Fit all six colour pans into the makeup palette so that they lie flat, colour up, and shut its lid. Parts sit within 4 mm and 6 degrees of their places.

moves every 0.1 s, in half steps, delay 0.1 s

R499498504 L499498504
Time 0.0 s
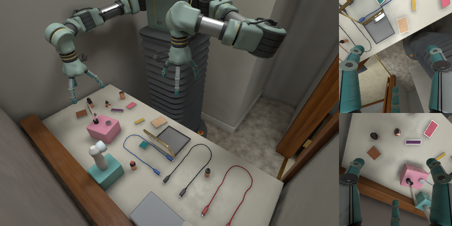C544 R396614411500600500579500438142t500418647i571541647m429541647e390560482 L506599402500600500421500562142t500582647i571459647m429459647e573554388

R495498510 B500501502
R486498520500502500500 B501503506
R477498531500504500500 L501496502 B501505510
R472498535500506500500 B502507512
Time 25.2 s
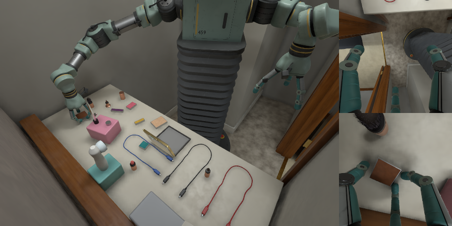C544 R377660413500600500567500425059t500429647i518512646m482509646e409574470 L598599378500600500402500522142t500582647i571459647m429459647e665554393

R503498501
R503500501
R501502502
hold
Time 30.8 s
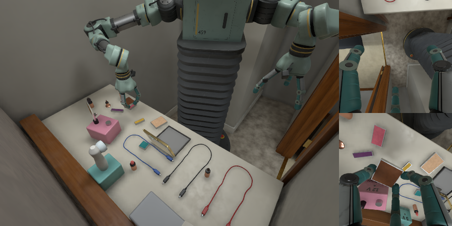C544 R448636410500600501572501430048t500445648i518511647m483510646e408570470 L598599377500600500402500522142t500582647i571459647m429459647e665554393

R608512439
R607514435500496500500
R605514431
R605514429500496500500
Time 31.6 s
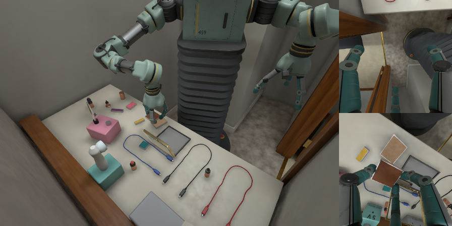C544 R481641388500600500575500434048t500445648i518511647m483510646e426584435 L598599377500600500402500522142t500582647i571459647m429459647e665553393

R576518439
R571518441
R566518441498498501500
R560520441
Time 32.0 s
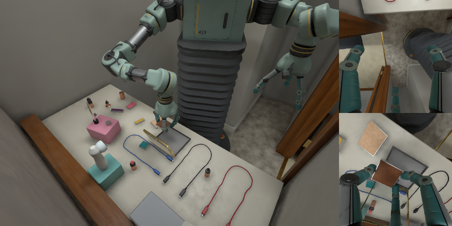C544 R493644378500600501576501435048t500445648i518511647m483510646e437587423 L598599377500600500402500522142t500582647i571459647m429459647e665553393

R555522440
R549524440
R545522440
R535518448e555498464
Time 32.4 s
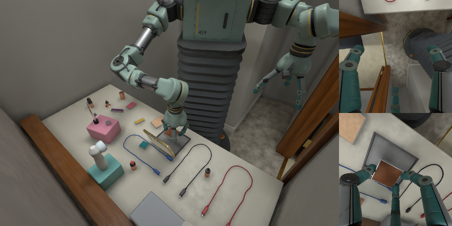C544 R502648368500600500576501435048t500445648i518511647m483510646e448589416 L598599377500600500402500522142t500582647i571459647m429459647e665553393

R524512460500498500500
R511506477
hold
hold
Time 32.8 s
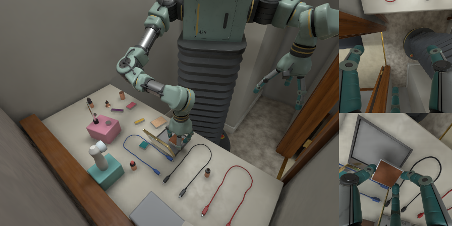C544 R506650362499600501577501436048t500445648i518511647m483510646e455589411 L599599377500600500402500522142t500582647i571459647m429459647e665553393

hold
hold
hold
hold
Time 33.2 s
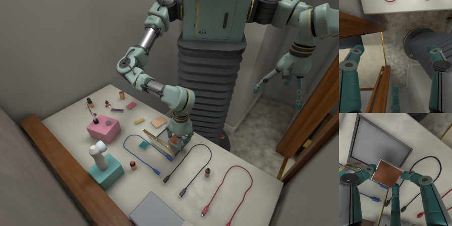C544 R506650361499600501577501436048t500445648i518511647m483510646e456589411 L598599377500600500402500522142t500582647i571459647m429459647e665553393

hold
R497498503
hold
hold
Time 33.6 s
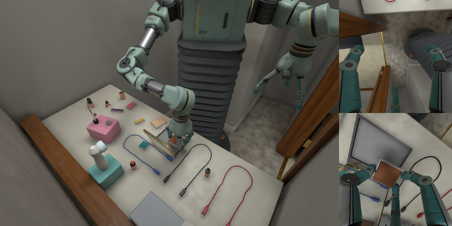C544 R506650361499600501577501436048t500445648i518511647m483510646e456589411 L599599377500600500402500522142t500582647i571459647m429459647e665553393

hold
R496502501
R496508499
R491514499
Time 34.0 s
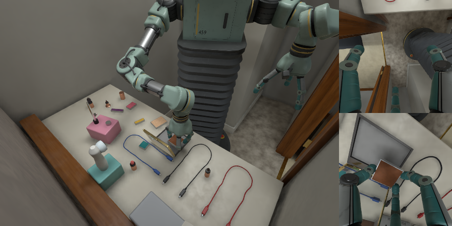C544 R506651361499600501577501436048t500445648i518511647m483510646e455589411 L599599377500600500402500522142t500582647i571459647m429459647e665553393

R490518497
R488522496
R488524496
R490522497
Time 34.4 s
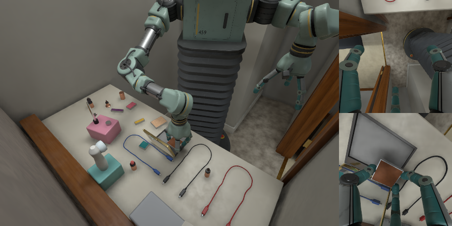C544 R504654361499600501577501436048t500445648i518511647m483510646e456590411 L599599377500600500402500522142t500582647i571459647m429459647e665553393

R492516496
hold
R496502501
hold
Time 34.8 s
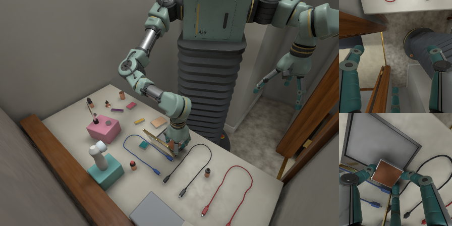C544 R503657360500600501577501436048t500445648i518511647m483510646e456592412 L598599377500600500402500522142t500582647i571459647m429459647e665553393

hold
hold
R499498503
hold
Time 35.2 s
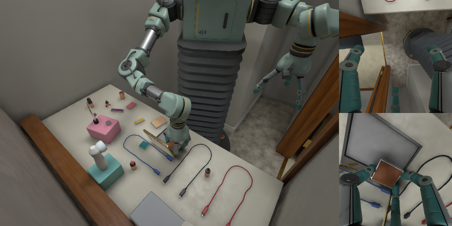C544 R503657360500600501577501436048t500445648i518511647m483510646e456592412 L599599377500600500402500522142t500582647i571459647m429459647e665553393

R500500500
R500502500
R500504500500498500500e504494494
hold
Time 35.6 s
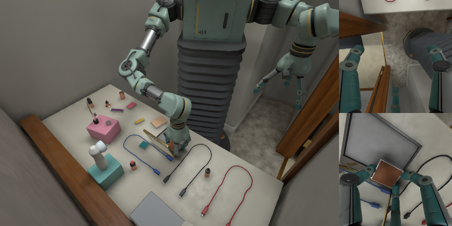C544 R503658360500600501577501436048t500445648i518511647m483510646e457592412 L599599377500600500402500522142t500582647i571459647m429459647e665553393

R498502501i500499500
hold
hold
hold
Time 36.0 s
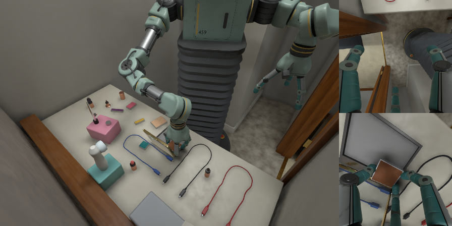C544 R503658359500600501577501436048t500445648i518510646m483510646e457591411 L599599378500600500402500522142t500582647i571459647m429459647e665553393

R499500503
R499498503i500500501
R499498504
R500498506
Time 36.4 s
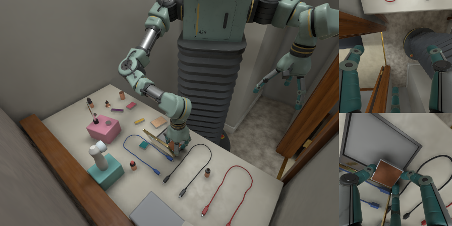C544 R503658359500600501577501437048t500445648i518510646m483510646e457591411 L598599377500600500402500522142t500582647i571459647m429459647e665553393

R500500506
hold
R499502504
hold
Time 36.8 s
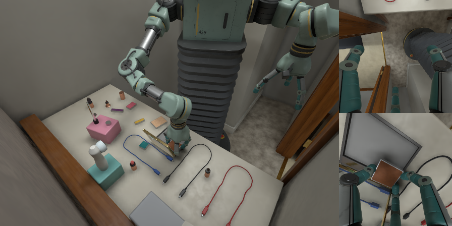C544 R504658360500600501577501437048t500445648i517511647m482510646e456591411 L598599377500600500402500522142t500582647i571459647m429459647e665553393

hold
Rt500495500i501501500m499501500
hold
Rt500495500
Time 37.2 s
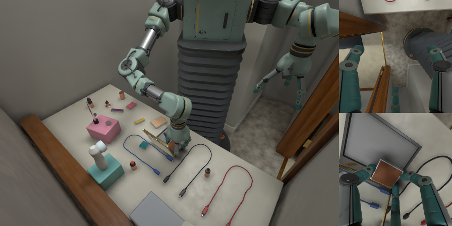C544 R504658360500600501577501437049t500442649i517511646m482511646e456591412 L599599377500600500402500522142t500582647i571459647m429459647e665553393

Rt500495499i502501500m498501500
hold
hold
hold
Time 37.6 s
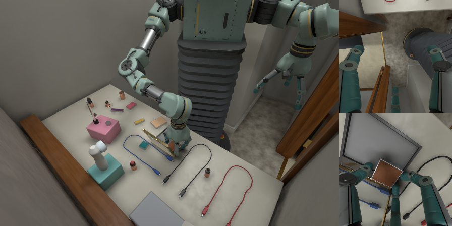C544 R504658360499600501577501437054t500437648i517511645m482511645e456591412 L599599377500600500402500522142t500582647i571459647m429459647e665553393

hold
hold
R501498502
R500496500
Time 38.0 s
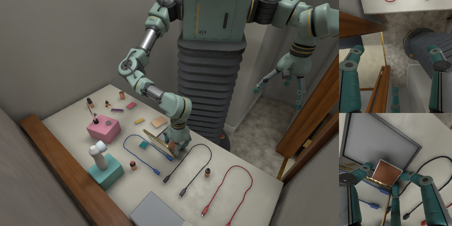C544 R504658360499600501577501437054t500436648i517511645m482511645e456591412 L599599377500600500402500522142t500582647i571459647m429459647e665553393

R504496499
R505496496t500501500i503502501m498502501
R507496495i503502501m498501501
R509496495i503502501m497502501
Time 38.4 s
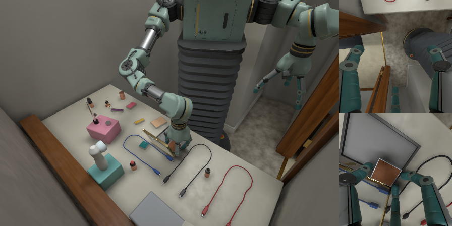C544 R504658359499600501577501436056t500437648i519512646m480512646e457591411 L598599377500600500402500522142t500582647i571459647m429459647e665553393

R509496495t500503500i502501501
R507496495i501500500m499500500
Rt500504500
Rt500505500m501499500
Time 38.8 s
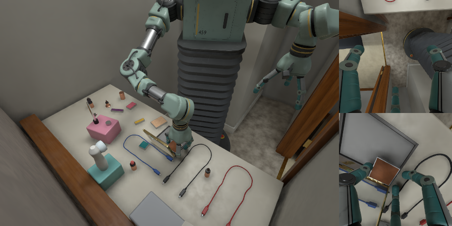C544 R505658358499600501577501436060t500436647i521513647m478513647e459591410 L598599377500600500402500522142t500582647i571459647m429459647e665553393

Rt500507501
hold
Rt500507500
Rt500506500
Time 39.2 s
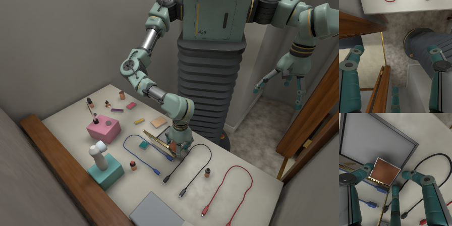C544 R505658358499600501577501436057t500439648i521513646m479512647e459591410 L598599377500600500402500522142t500582647i571459647m429459647e665553393

hold
R503492501t500505500
R503484501
R504476501
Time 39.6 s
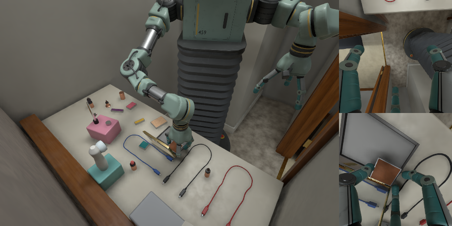C544 R506658358499600501577501436056t500440647i521513646m479512647e459591410 L598599377500600500402500522142t500582647i571459647m429459647e665553393

R504470501t500504501
R505468502t500503501
R506466504t500502501
R506472504t500501500
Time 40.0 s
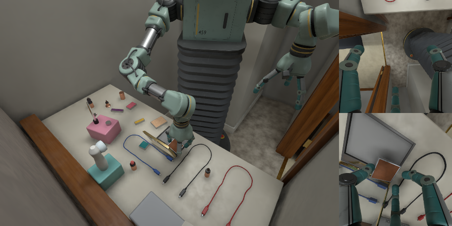C544 R506653358499600501577501437055t500441648i521513646m479512647e458589409 L598599377500600500402500522142t500582647i571459647m429459647e665553393

R503480503t500499500
Rt500499499
Rt500501499
hold
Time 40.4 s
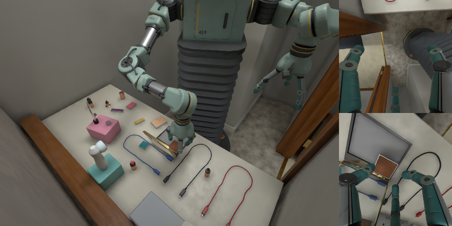C544 R507651358499600501577501437056t500441647i521513646m479512647e458587408 L599599377500600500402500522142t500582647i571459647m429459647e665553393

Rt500502500
R496496506499498498500t500506500i502501500m497502500
R491490522499492498500t500513500
R481484543500484500500t500512500m498501500
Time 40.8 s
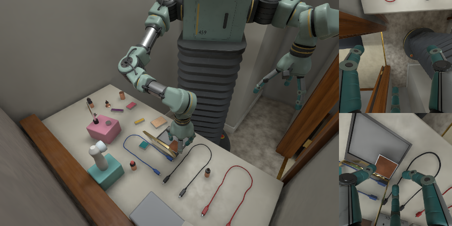C544 R507651358500600501578501437054t500446647i522513646m478513647e458587408 L599599377500600500402500522142t500582647i571459647m429459647e665553393

R469476570500472500500t500512500i501500500
R458470591500462500500t500512500
R446470600500456500500t500513500
R436474596500452500500t500513499
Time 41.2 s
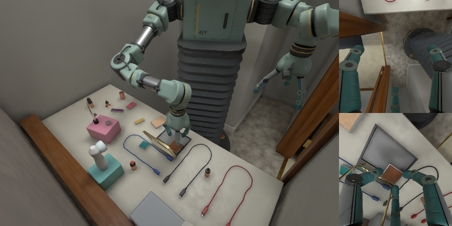C544 R502647369500600500586500449045t500463647i523514647m477513647e450586412 L599599377500600500402500522142t500582647i571459647m429459647e665553393

R430480584500452500500t500502499i496497499m504498499
R425486575502452499500t500503500i501500500m500501500
R424488567502452499500t500503499i497498499m503498499
R423490563502452499500t500507499i494497498m506496498
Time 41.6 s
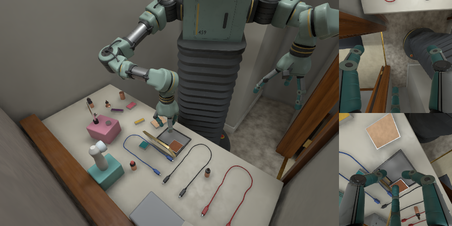C544 R492644382500600500596500473038t500470647i522512646m478513646e436582422 L598599377500600500402500522142t500582647i571459647m429459647e665553393

R426492562500450500500t500501500i500501500m499500500
R428494561500450500500t500500501i503502501m497502501
R432496560500450500500
R433496557500452500500
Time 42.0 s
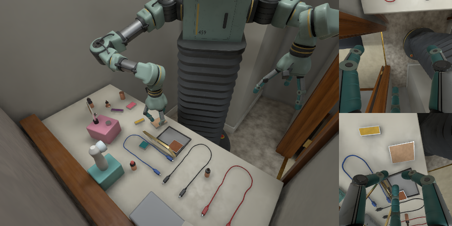C544 R480643391500600500600500501035t500473646i521513646m478512646e425577432 L598599377500600500402500522142t500582647i571459647m429459647e665553393

R434494555500452500500
R434494555501452502500
R432494554501452502500i501500500
R430496554500452500500
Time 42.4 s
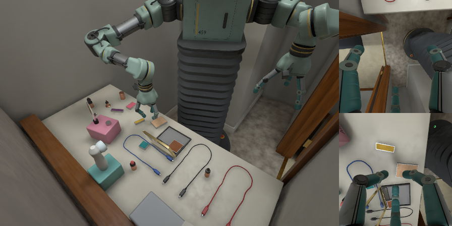C544 R469643400500600500596500527037t500473647i523513646m477513646e417573443 L598599377500600500402500522142t500582647i571459647m429459647e665553393

R428496555502450499500
R428498555500450500500
R426498556500450500500
R424500556500452500500
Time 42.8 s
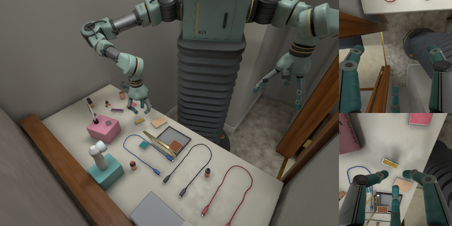C544 R458643408500600500585500552037t500473647i523513646m477513646e410567455 L598599377500600500402500522142t500582647i571459647m429459647e665553393

R421500553500452500500
R419502552500452500500
R415504549500452500500
R412506546501450502500
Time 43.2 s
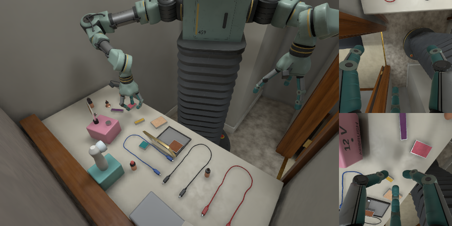C544 R445643416500600500569500573037t500473647i523513646m477513647e406562469 L598599378500600500402500522142t500582647i571459647m429459647e665553393

R413506543501450502500
R416508540500450500500
R424510537500452500500
R433512534500452500500
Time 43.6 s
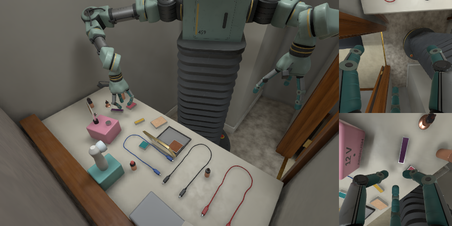C544 R432645423500600500547500588037t500473647i523513646m477513646e405558480 L598599378500600500402500522142t500582647i571459647m429459647e665554393

R445520530500454500500
R452526527500456500500
R465530521500464500500
R476528517501472502500
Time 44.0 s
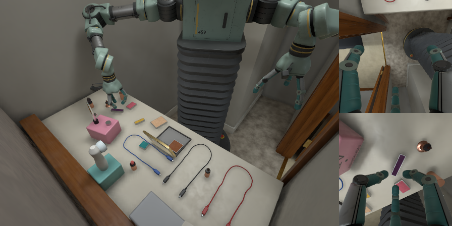C544 R422648427500600500523500597037t500473647i523513646m477513647e405556487 L598599378500600500402500522142t500582647i571459647m429459647e665554393

R487520511499482503500
hold
R499502503
R501498502500500500500
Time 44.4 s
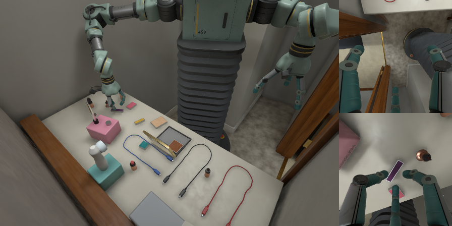C544 R420652429499600500513500599037t500473647i523513646m477513647e405556487 L598599377500600500402500522142t500582647i571459647m429459647e665554393

hold
hold
hold
hold
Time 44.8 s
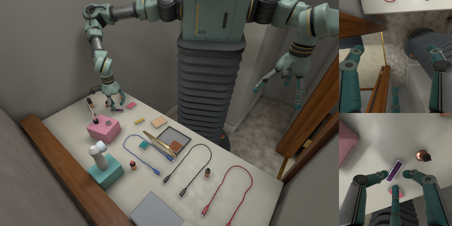C544 R420652429500600500513500599037t500473647i523513646m477513646e405557487 L598599378500600500402500522142t500582647i571459647m429459647e665554393

R503496501
R504496499
hold
R504496499
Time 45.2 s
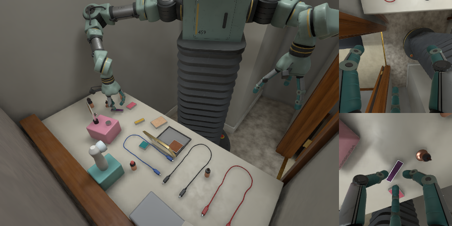C544 R420652429500600500513500599037t500473647i523513646m477513647e405557487 L598599378500600500402500522142t500582647i571459647m429459647e665554393

hold
hold
R503506503
R504514505
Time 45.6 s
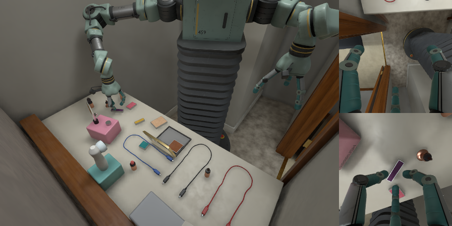C544 R420652429500600500513500599037t500473647i523513646m477513646e405557487 L598599377500600500402500522142t500582647i571459647m429459647e665554393

R502526506
R501530504
R501532502
R501528502
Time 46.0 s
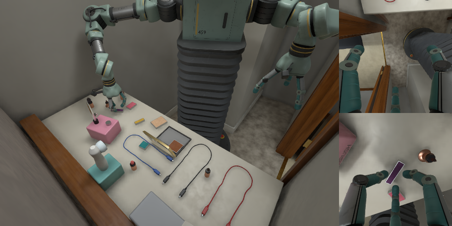C544 R420656429500600500513500599037t500473647i523513646m477513647e405558486 L598599378500600500402500522142t500582647i571459647m429459647e665554393

R501522502e500506483
R501514502
R501508502
hold
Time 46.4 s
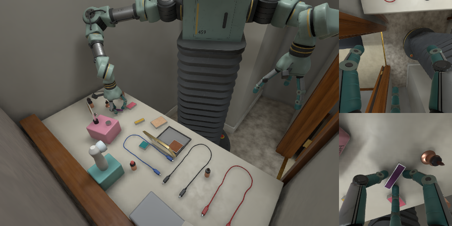C544 R420660429500600500513500599037t500473647i523513646m477513647e405559484 L598599377500600500402500522142t500582647i571459647m429459647e665553393

hold
hold
Rm499500500
R503496501
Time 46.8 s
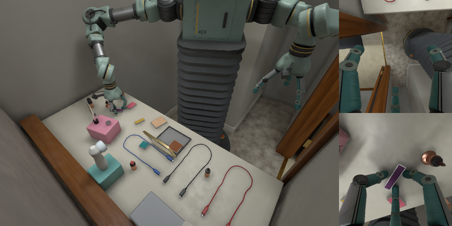C544 R420660429500600500513500599037t500473647i523513646m477513646e405559484 L598599378500600500402500522142t500582647i571459647m429459647e665553393

hold
R500494500t500499500
hold
hold
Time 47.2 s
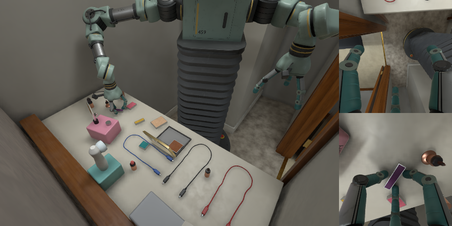C544 R420660429500600500513500599038t500473647i523513646m476513647e405559484 L598599377500600500402500522142t500582647i571459647m429459647e665553393

hold
Rt500501500
hold
hold
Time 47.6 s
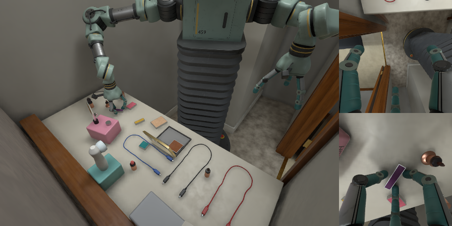C544 R420660429500600500513500599038t500473647i523513646m476513647e405559484 L598599378500600500402500522142t500582647i571459647m429459647e665553393

Rt500508500i493496500m507496500
Rt500512500i490494500m510494500
Rt500511500i490494500m510494500
Rt500502498i497498498m503498498
